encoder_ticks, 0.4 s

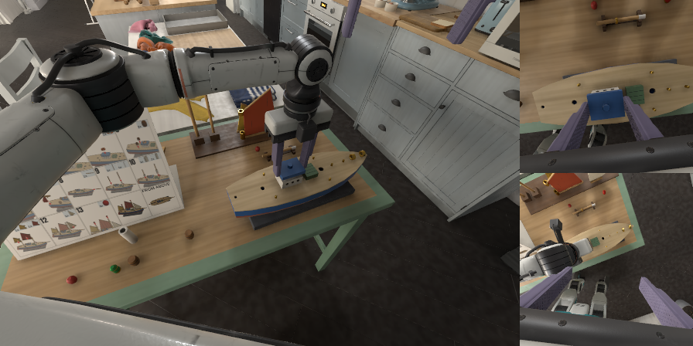R joints 123 16 -89 57 -67 115 -133, 501 -121 474, 0 0 -100, 0 -100 0, 128. L joints 89 6 -91 70 89 -89 95, 511 -5 162, 0 0 -100, 52 -86 0, 64. Torso joints 409. Base. Head 9 51. Camera 145 12 572, 62 10 -77, 16 -99 0
3448,2225,1037,2699,1284,3355,536,128,3063,2119,1010,2846,3066,1041,3128,64,409,0,0,2048,2155,2625

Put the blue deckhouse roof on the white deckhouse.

3448,2226,1037,2699,1284,3355,536,128,3061,2119,1009,2847,3064,1043,3132,59,409,0,0,2048,2155,2625
